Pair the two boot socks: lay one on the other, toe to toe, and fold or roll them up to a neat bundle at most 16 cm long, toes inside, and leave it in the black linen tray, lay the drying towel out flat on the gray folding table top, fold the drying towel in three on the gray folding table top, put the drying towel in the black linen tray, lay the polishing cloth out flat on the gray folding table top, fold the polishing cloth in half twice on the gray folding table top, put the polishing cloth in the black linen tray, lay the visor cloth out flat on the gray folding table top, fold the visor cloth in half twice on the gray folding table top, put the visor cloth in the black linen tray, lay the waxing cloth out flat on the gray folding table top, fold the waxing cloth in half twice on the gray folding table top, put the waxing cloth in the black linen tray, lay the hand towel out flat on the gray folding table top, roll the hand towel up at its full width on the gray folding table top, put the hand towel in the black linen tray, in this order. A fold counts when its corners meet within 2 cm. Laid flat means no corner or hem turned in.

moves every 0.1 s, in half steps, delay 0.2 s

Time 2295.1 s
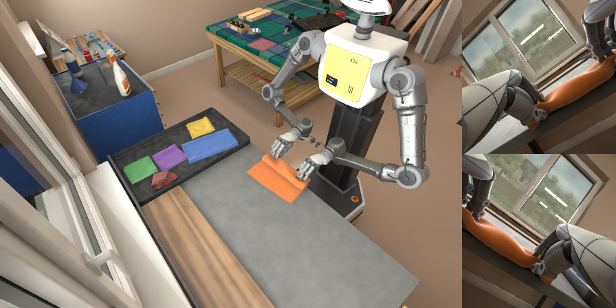C547 R541760487445574462440433456007t516535635i525559636m506558636r489552632e547733599 L567758454446573458558569544010t516466635i526440637m506440636r489446632e671728424

R487476491520498475500t502518494i499493497m500492497 L490478490518498474500t502481494
R485480490520498475500t502518494 L489478492520498475500t502480494i498512496m500506498
R485482487520498475500t502518495 L486480492520498475500t502480494e467492484
R483482486519498477500t502518495 L484484489517498475500t502480494
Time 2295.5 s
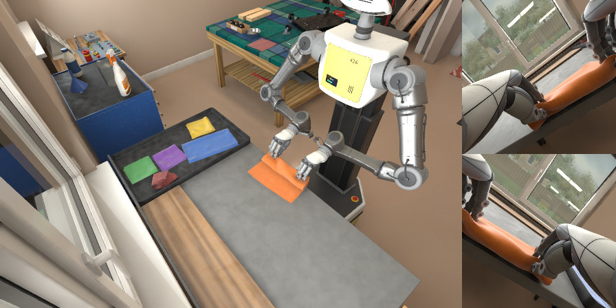C547 R539756486460587472430451447006t516535635i525558635m507557636r489552632e544732595 L565754452460586468568551553009t516466636i526440637m506440636r489447632e668727422

R481482485519498477500t502518495m499493497 L483486486517498475500t502480494
R480484483518500474500t502519495 L481486485518498474500t502480494m499506497
R479484481518500474500t502519494i499493498e466488451 L483486486518498474500t502480494
R479488481520498475500t502519494 L483488486520498475500t502480494
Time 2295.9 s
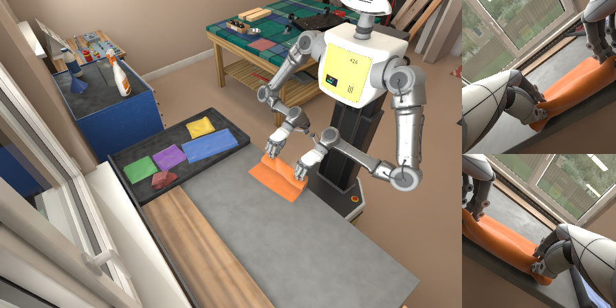C547 R536754483477596485424472441006t516535635i525558635m507557637r489552632e539731588 L562752449477595481575530559008t516466636i527442637m507441636r489448632e661725419

R478490482520498475500t502519494 L481490485520498475500t502480494e457482482
R478490482519498477500t502519494m499492497 L481492485519498477500t502480494
R478492482519498477500t502519494 L480494483519498477500t502480494
R478494482520498475500t502519494 L481496482518498474500t502480494
